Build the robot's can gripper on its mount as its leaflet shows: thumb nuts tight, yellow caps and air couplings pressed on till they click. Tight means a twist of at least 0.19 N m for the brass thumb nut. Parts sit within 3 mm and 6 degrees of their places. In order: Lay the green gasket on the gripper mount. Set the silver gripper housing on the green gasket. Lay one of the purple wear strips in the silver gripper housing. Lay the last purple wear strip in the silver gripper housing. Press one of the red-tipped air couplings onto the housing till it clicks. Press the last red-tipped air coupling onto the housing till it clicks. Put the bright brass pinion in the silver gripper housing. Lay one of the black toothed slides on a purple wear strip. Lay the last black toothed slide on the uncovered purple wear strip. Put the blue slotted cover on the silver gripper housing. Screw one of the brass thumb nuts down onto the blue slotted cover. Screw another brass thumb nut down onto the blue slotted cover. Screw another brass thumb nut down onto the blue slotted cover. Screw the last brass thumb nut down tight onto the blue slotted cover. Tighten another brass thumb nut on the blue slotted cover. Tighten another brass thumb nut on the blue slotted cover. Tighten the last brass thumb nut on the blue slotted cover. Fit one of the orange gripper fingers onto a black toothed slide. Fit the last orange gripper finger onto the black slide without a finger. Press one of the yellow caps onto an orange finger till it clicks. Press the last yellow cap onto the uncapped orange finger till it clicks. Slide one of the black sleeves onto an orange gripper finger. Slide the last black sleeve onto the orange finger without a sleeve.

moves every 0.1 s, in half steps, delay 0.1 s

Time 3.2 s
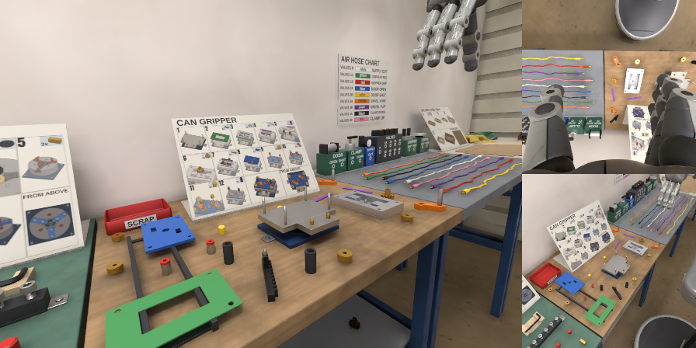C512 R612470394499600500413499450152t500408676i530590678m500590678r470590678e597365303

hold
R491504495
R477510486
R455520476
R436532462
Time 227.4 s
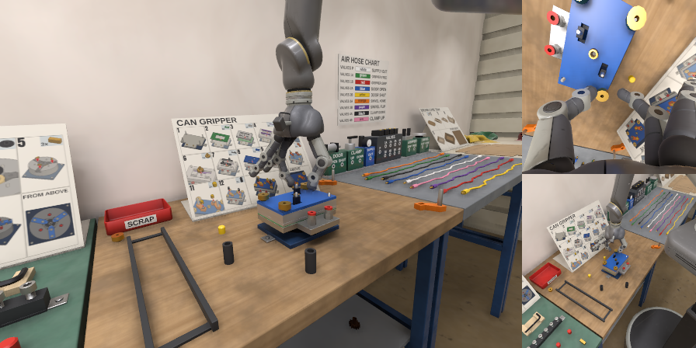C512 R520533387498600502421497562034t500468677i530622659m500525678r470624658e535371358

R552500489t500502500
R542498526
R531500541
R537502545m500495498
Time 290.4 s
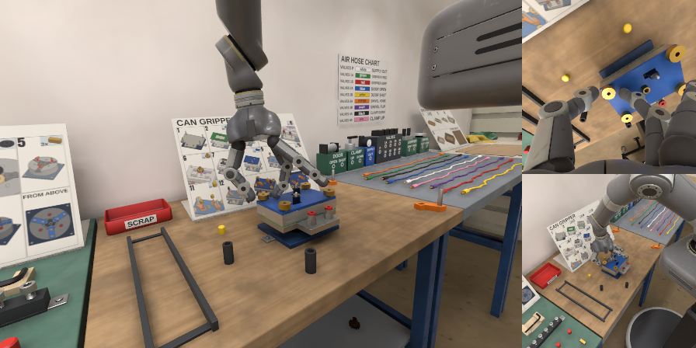C512 R498534372509600499599491496034t500470676i530625657m500528678r470624657e505394304

Rt500502500m500497500
Rt500505500m500494500
hold
Rt500505500m500494500
Rt500505500m500494500
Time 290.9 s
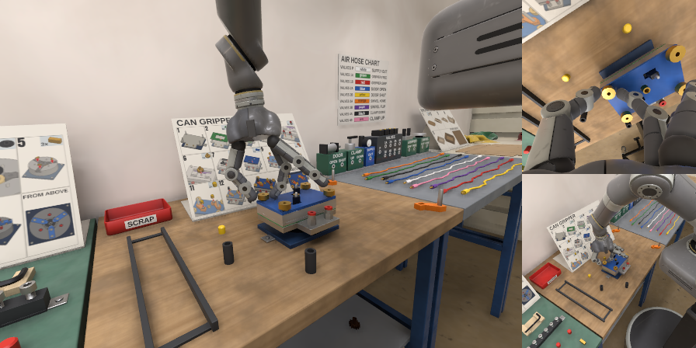C512 R498534372509600499599491496025t500474676i530625657m500522678r470624657e505394304

Rt500505500m500494500
Rt500502499m500495498
Rt500511496i500496503m500482492r500497503
Rt500520492i500493506m500469485r500493506
Rt500523490i500493506m500465482r500493506
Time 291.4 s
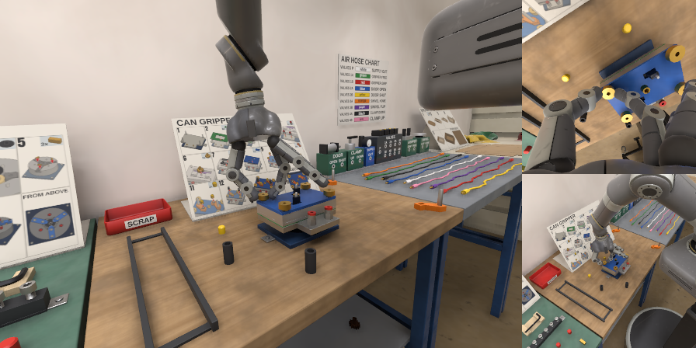C512 R498534372509600499599491496018t500477676i530622659m500519678r470623659e505394304

R500500500500502500500i500492506r500492506
R500498500500510500500i500492506r500492506
R500498500500520500500i500492506m500469485r500492506
R498498501500526500500i500492505r500492505
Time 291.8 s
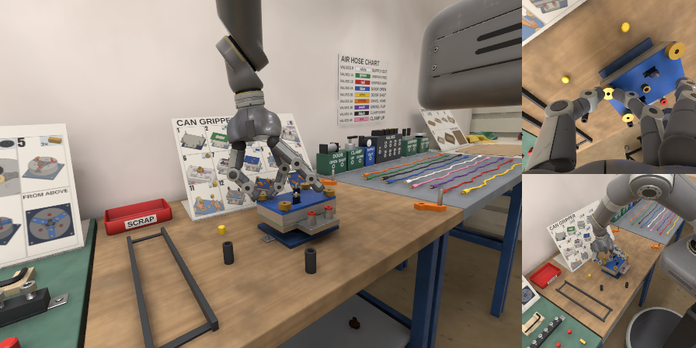C512 R498534372509600499599491490011t500481674i530613666m500515677r470613666e505395304

R500498500500526500500i500492505r500493505
R500498500500526500500t500519492i500493504m500468484r500495503
R500498500500528500500i500493504r500495503
R500498500500528500500i500494503r500499500
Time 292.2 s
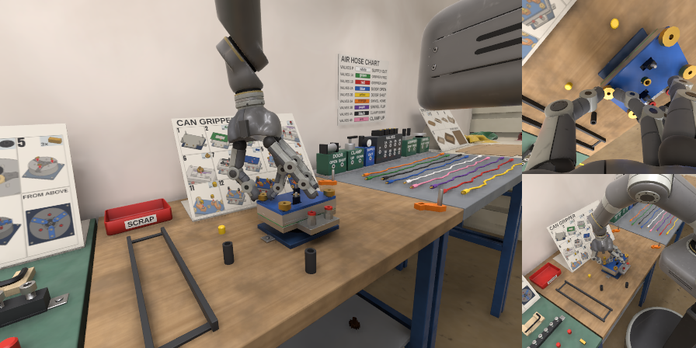C512 R498534372509600497595490470013t500480675i530604672m500516678r470605672e503397303

R500498500500528500500t500520491m500467483r500498501
R500500500500528500500i500496502r500498501
R500500500500526500500i500496501r500496502
R500500500500528500500
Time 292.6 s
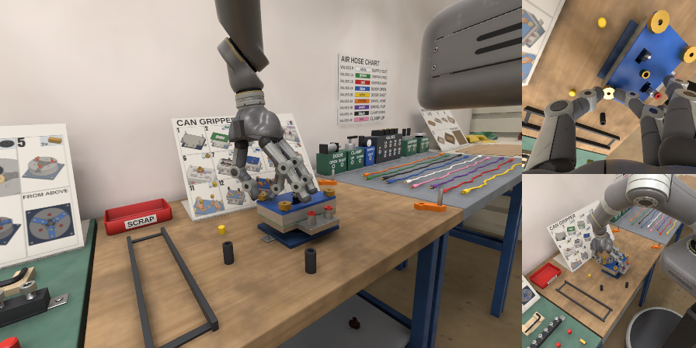C512 R498534372508600495587490451015t500479675i530598675m500517678r470602673e502399302

R500500500500528500500e492514491
R502500499500528500500i500499501r500497501
R502500499500526500500
R500500500500522500500
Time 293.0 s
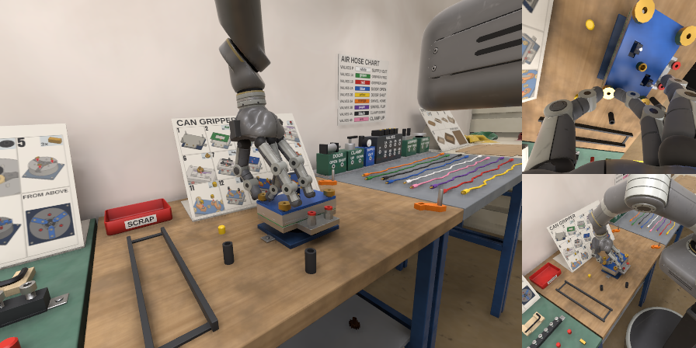C512 R498534372507600493575490434016t500478675i530595676m500518678r470598675e500402300

R500500500500516500500r500497501
R500500500500512500500
R500500500500510500500
R500500500500510500500
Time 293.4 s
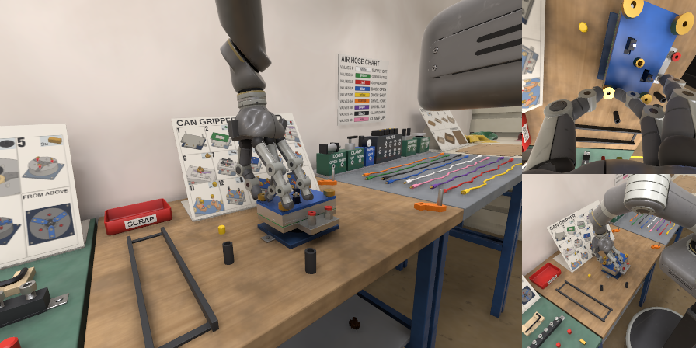C512 R498534372506600493567490427016t500479675i530595677m500518678r470595676e499403300

R501500502500510500500
R501500502500510500500
R500500500500510500500
R500500500500510500500
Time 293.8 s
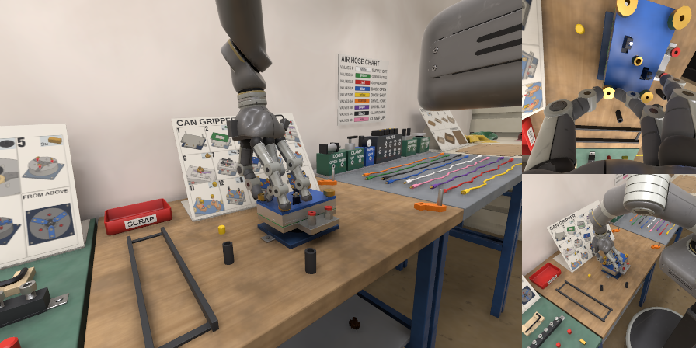C512 R498534372506600492563490423016t500479675i530594677m500518678r470595676e499403300

R500500500500500500500
hold
hold
hold
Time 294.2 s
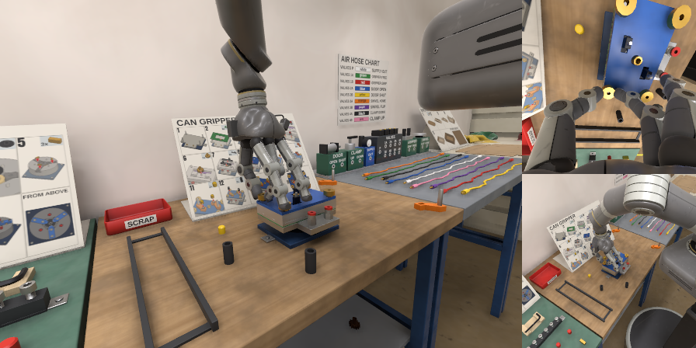C512 R498534372506600492563490423016t500479675i530594677m500518678r470595676e499403300

hold
R500500500500506500500
R500500500500512500500
R500500500500514500500
R500500500500514500500
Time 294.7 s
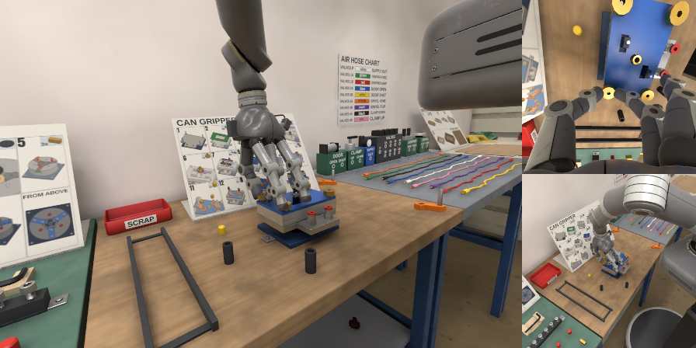C512 R498534372505600492559490420016t500479675i530594677m500518678r470595676e499404299

R500500500500516500500
R500500500500516500500
R501500502500512500500
R501500502500508500500
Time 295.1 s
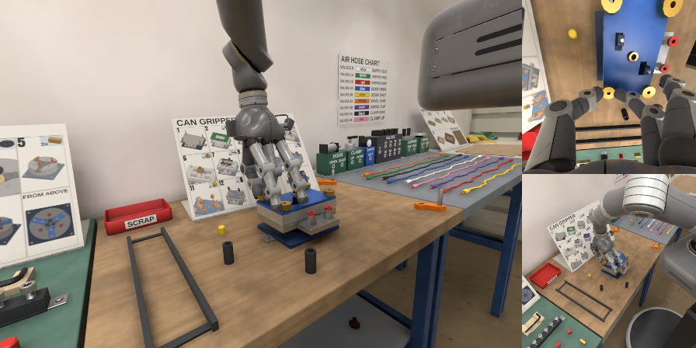C512 R498534372505600491551490414016t500479675i530594677m500518678r470595676e498405299

R500500500500500500500
hold
hold
hold
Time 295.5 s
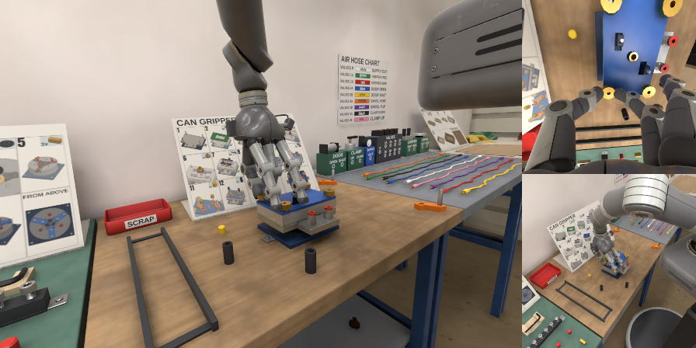C512 R498534372505600491551490414016t500478675i530594677m500518678r470595676e498405299

hold
R500498500t500520492m500468484
Rt500509497m500485494
R500498500t500499500m500500501
Rt500498500m500501500
Rt500497500m500502500
Rt500497500m500503499
Rt500493500i500511494m500508499r500511494
Rt500494500i500517491r500517491
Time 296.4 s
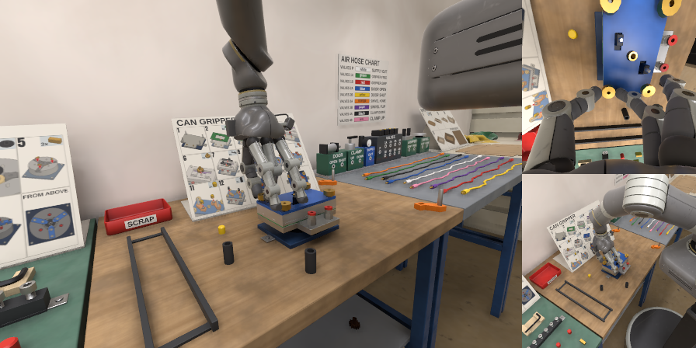C512 R498534372505600491550490414023t500475676i530594677m500522679r470595676e498405299

R502494499t500497500i500517490m500505500r500517490
R500480500i500516489m500501500r500516490
R500470500501490502500i500514490r500513490
R502470495500464504500i500511491r500510492
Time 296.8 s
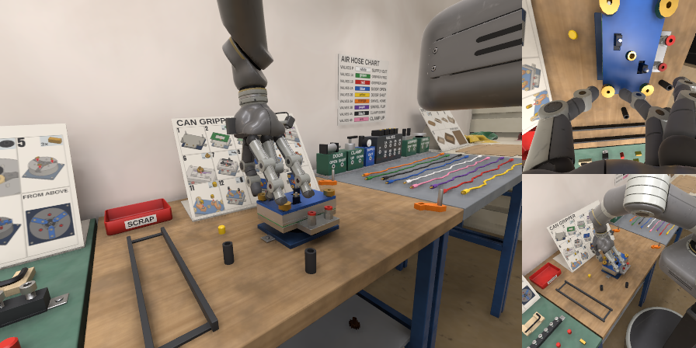C512 R498532372505600491550490414035t500470676i530613666m500528678r470614665e499403298

R507478491501438506500
R510486489499422509500r500503497
R512492486499412509500r500505496
R512494486501410508500i500501499
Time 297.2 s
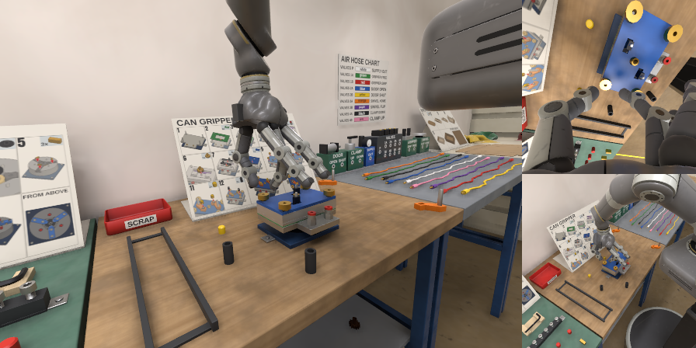C512 R500527370502600493586495449034t500470676i530624657m500528678r470620661e508390302

R509496485501410508500
R510498487501408506500
R510500487502408506500
R511500484502410506500
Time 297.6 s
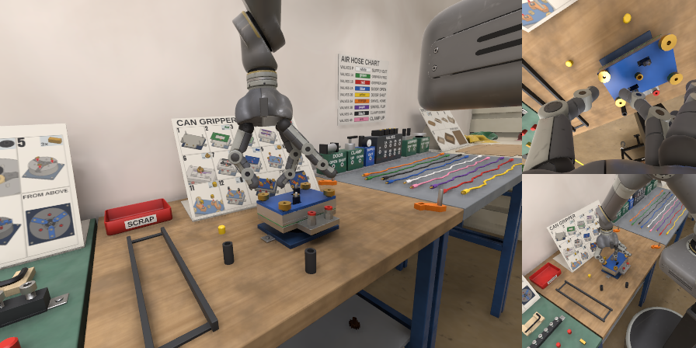C512 R501526367501600495600500509034t500470676i530624657m500528678r470623659e515383306

R510498483502410506500
R512498486504410505500
R512498486504410505500
R510500487504410505500e536478524
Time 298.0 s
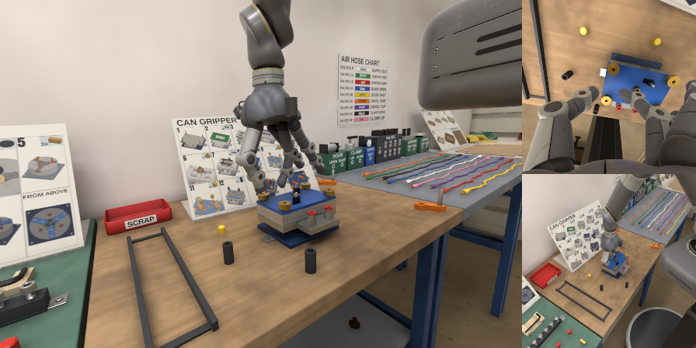C512 R504526364499600498570502571034t500470676i530625657m500528678r470623658e524376312

R512500486504410505500e534482523
R511498484503410503500
R511498484505410502500
R510500487506408504500
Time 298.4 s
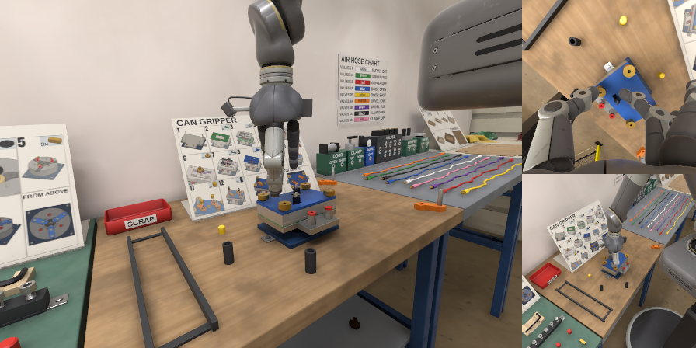C512 R506526360496600500507500600034t500470676i530625657m500528678r470623658e532371317

R510504487505410502500
R510508487507410501500
R508510488507412501500
R505512491507418501500
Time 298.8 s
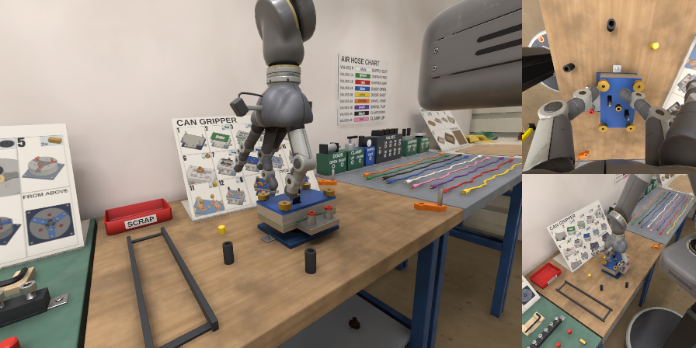C512 R509527358494600502441495580034t500470676i530625657m500528678r470623658e539369323

R503512492507430501500
R502510495504452500500
R500508496503472501500
R501504497501488502500
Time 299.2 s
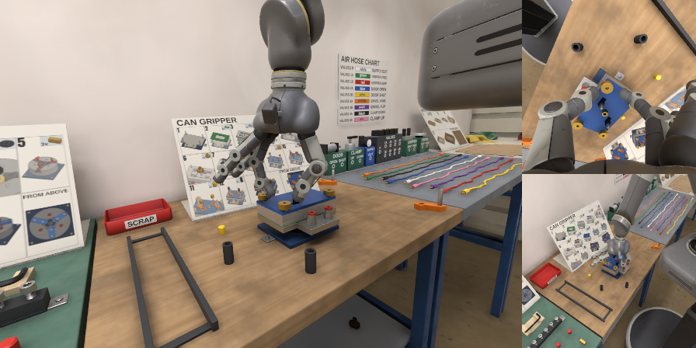C512 R509529356492600503408491539034t500470676i530625657m500528678r470623658e542369328

R502500499500498500500
hold
hold
R500506500
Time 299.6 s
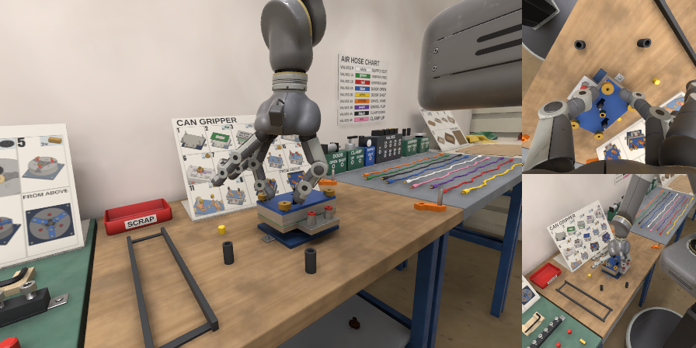C512 R510530356491600504406491534034t500470676i530625657m500528678r470623658e542369329

R500512500500500500500
R500514500
R500514500
R503514501
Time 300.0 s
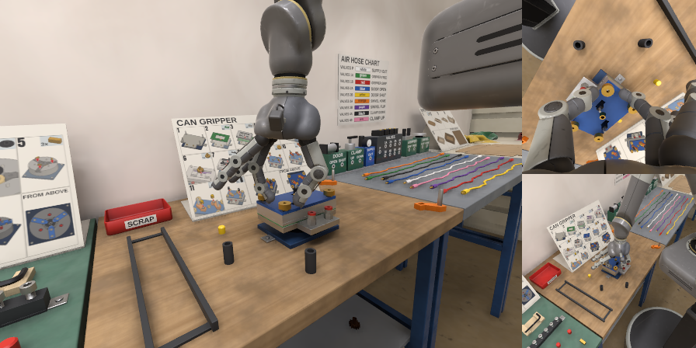C512 R509532356491600504406491534034t500470676i530625657m500528678r470623658e541371330

R503510501
R500504500
hold
hold
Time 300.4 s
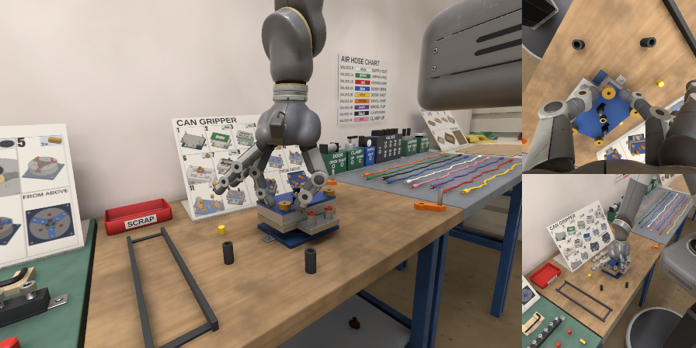C512 R510534356491600504406491534034t500470676i530625657m500528678r470623658e540372332

hold
Rt500505500m500494500
hold
Rt500505500m500494500
Rt500505500m500494500
Rt500505500m500494500
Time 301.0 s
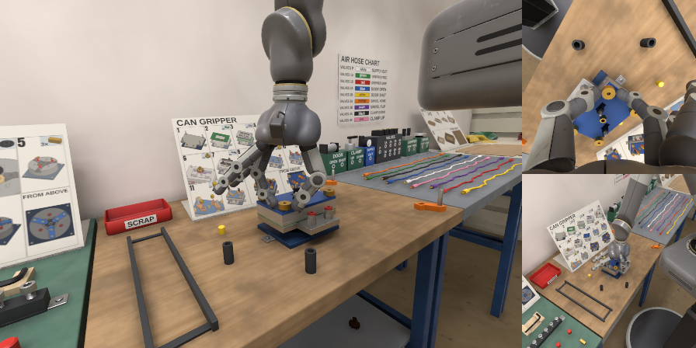C512 R510534356491600504406491534025t500474676i530625657m500522678r470623658e540372332

Rt500500501m500494500
R500500500500506500500t500507497i500497503m500487495r500500499
R500500500500516500500t500516493i500495505m500475488r500497503
R502502499500524500500t500523490i500493506m500466482r500493506
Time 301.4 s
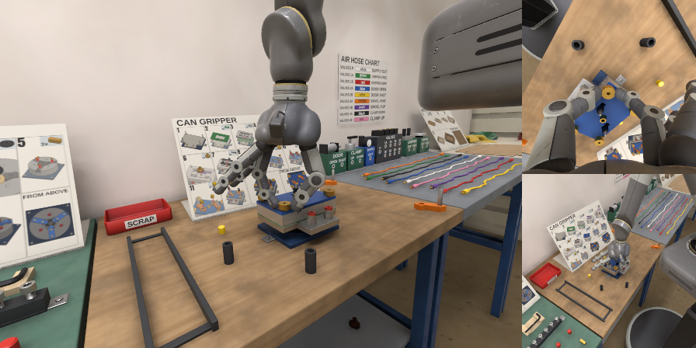C512 R510534356491600504408490537019t500477676i530624658m500519679r470621660e539372331

R502500499500528500500i500492506m500468483r500492506
R502498499500528500500t500522491i500492506m500467483r500491506
R502498499500528500500i500492506r500493505
R500498500500526500500i500492505r500492505
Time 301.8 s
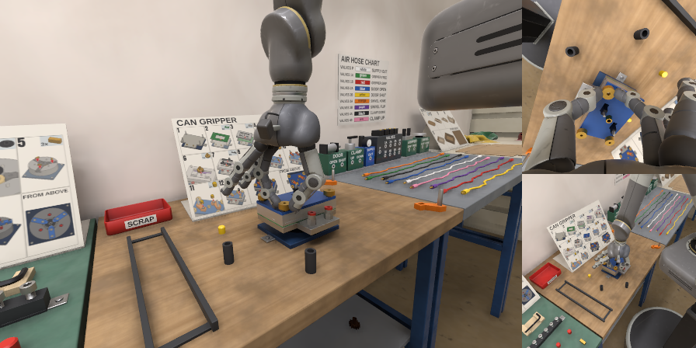C512 R510534356492600505416491553016t500478675i530615665m500518678r470613667e538372330

R500498500500526500500i500492505r500492505
R500500500500528500500i500492505
R500500500500528500500i500492505r500495503
R500498500500528500500i500492504r500496502
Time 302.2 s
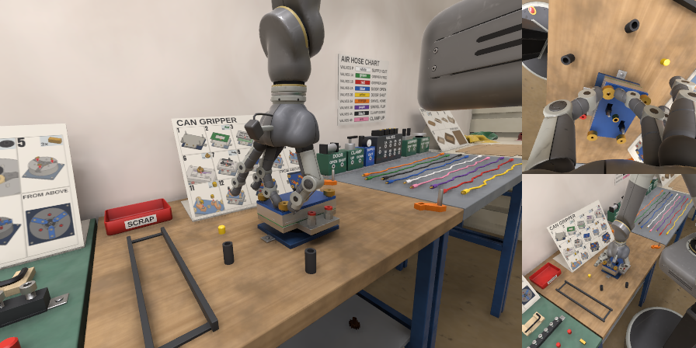C512 R510534356493600507429491569016t500478675i530606671m500518678r470604672e535372327

R500498500500528500500
R500500500500528500500
R500498500500526500500i500496501r500497501
R500498500500526500500
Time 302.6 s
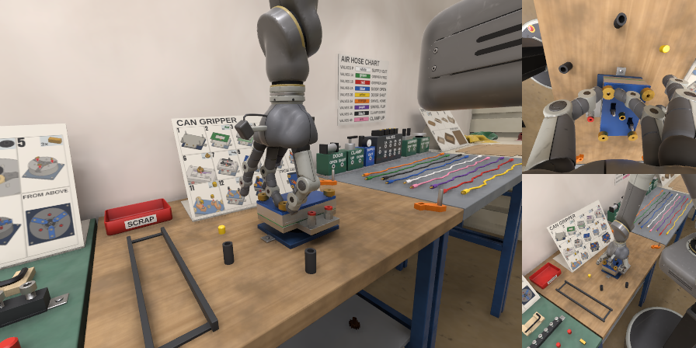C512 R510534356495600508445491583016t500478675i530598675m500518678r470600674e533373324

R500500500500528500500i500498501r500497501
R500500500500524500500r500497501
R500500500502518499500
R501500502502512499500
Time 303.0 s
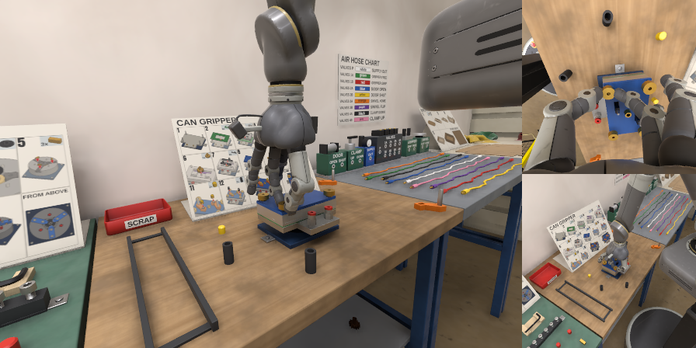C512 R509534356496600508461491592016t500478675i530595676m500518678r470596676e531373321

R500500500500510500500
R501500502500510500500
R501500502500510500500
R500500500500512500500
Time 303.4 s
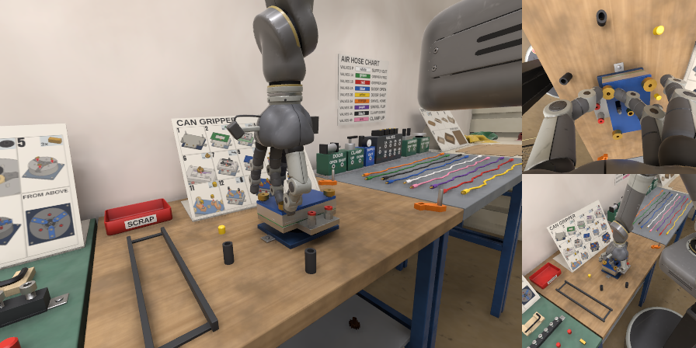C512 R509534356497600509468491594016t500478675i530595676m500518678r470595676e529374319

R500500500500512500500
R500500500500510500500
R500500500500498500500
hold
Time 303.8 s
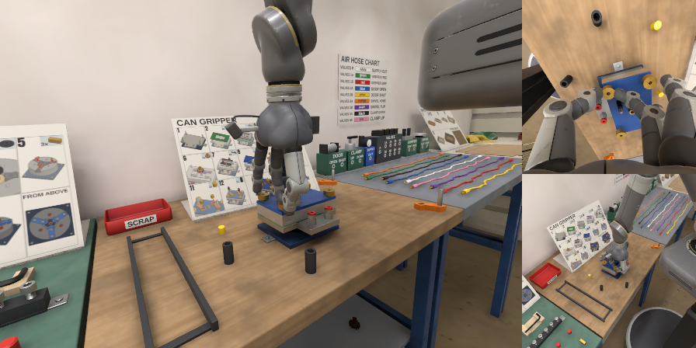C512 R509534356498600509475491596017t500478675i530595676m500518678r470595676e529374318

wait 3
R500498500t500517493m500474488
Rt500506498m500491497
R500498500t500499500m500501500
Rt500498500m500502500
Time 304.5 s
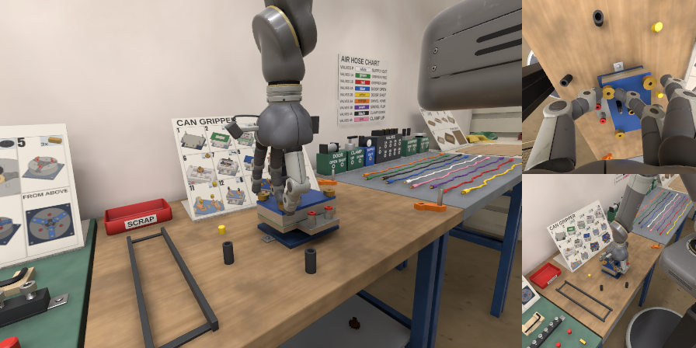C512 R509534356498600509472491596017t500478675i530595676m500518678r470595676e529374318

Rt500497500m500503500
Rt500496500m500503500
Rt500493500i500514492m500507500r500514493
Rt500495500i500517491r500520489
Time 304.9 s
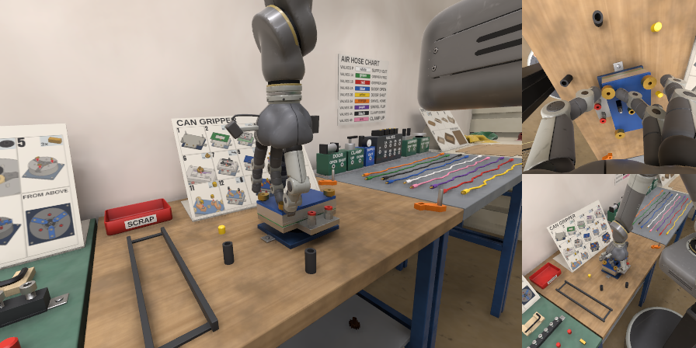C512 R509534356498600509473491596028t500473676i530597675m500524678r470598675e529374318

Rt500498500i500517490r500522486
R500498500i500515490r500515489
R500486500i500513490r500511492
R502472499i500510492r500507495
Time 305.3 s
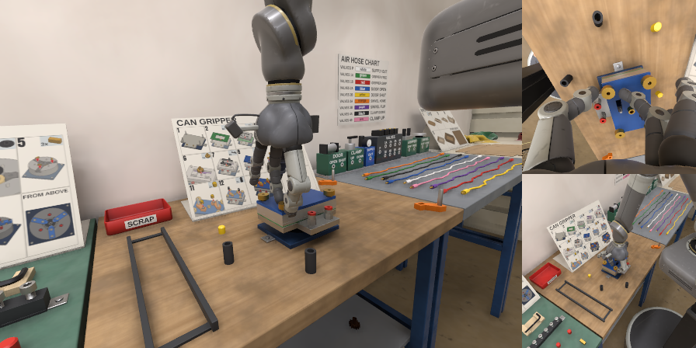C512 R509534356498600509473491596034t500470676i530617664m500528678r470619662e529374318

R518462505
R541462515r500501499
R572472526497502499500r500501499
R596486535i500501499
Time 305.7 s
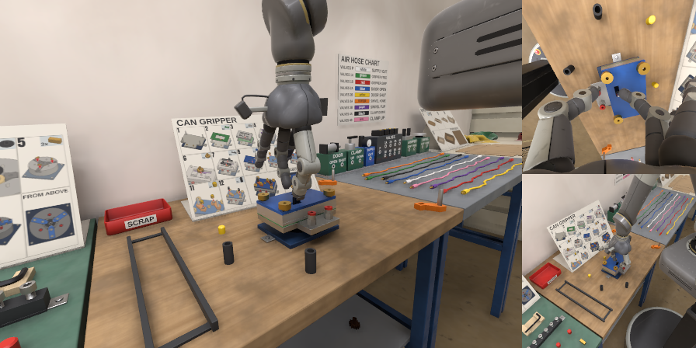C512 R515526358498600509473491596034t500470676i530624658m500528678r470623659e536369314

R614500542500504500500e548488545
R623510543500504500500e537498550
R624516540497502499500e530504555
R621516539497502499500e526510556
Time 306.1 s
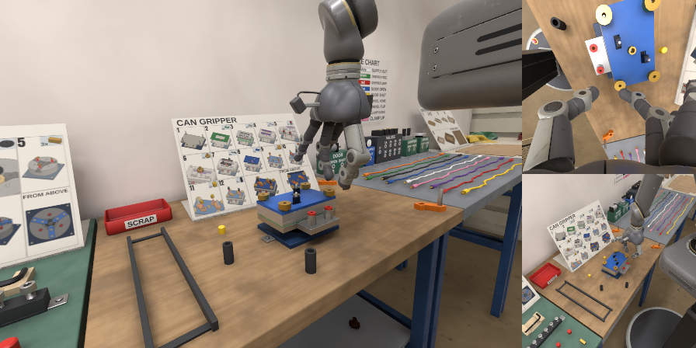C512 R540526367497600508475492597034t500470676i530624657m500528678r470623658e546366324

R621516539499504498500e527512558
R623518538e524518560
R622520535499502498500e518524562
R615518535499502498500e530524563
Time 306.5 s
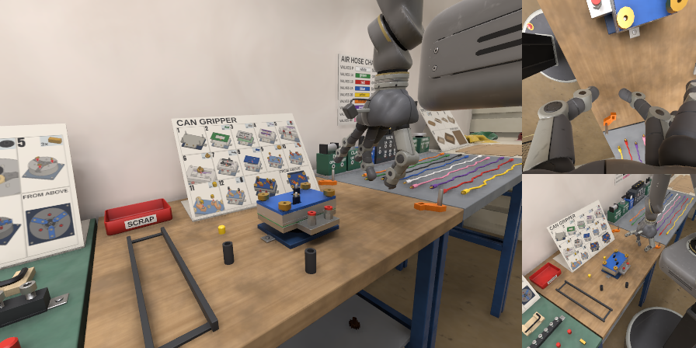C512 R567530375498600507478493597034t500470676i530625657m500528678r470623658e553368337

R615518535499502498500e547522564
R621518533499502498500e558524564
R613514530499504498500e554524555
R599508527e546520541
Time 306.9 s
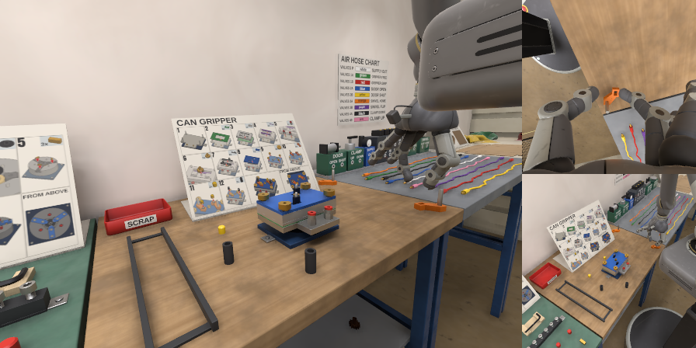C512 R593534383499600505479494598034t500470676i530625657m500528678r470623658e563374352

R573504518e533516527
R546502511
R524500505
hold
